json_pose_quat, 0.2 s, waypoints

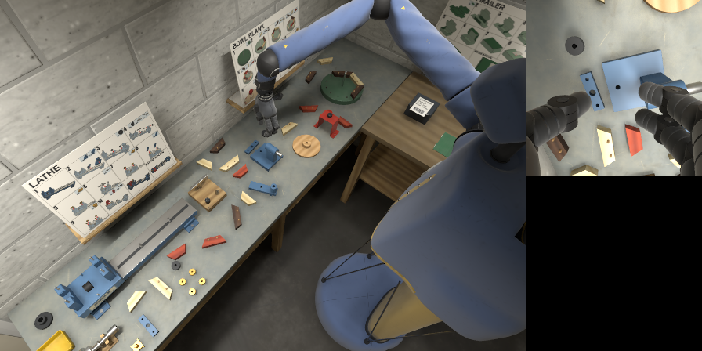R 798 21 1021, 0 0 -100, -97 24 0, 47, tips 0 -35 176, 15 34 178, -15 34 179. Base. Camera 141 698 2106, 38 -38 -84, -71 -70 0
{"arm": {"position": [0.798, 0.021, 1.021], "rotation": [0.001, 0.617, -0.787, 0.002], "gripper": 0.047, "thumb": [0.000, -0.035, 0.176], "index": [0.015, 0.034, 0.178], "middle": [-0.015, 0.034, 0.179]}, "base": [0.000, 0.000, 0.000]}

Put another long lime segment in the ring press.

{"arm": {"position": [0.812, 0.119, 1.010], "rotation": [-0.001, 0.620, -0.785, 0.002], "gripper": 0.048, "middle": [-0.015, 0.035, 0.179]}}
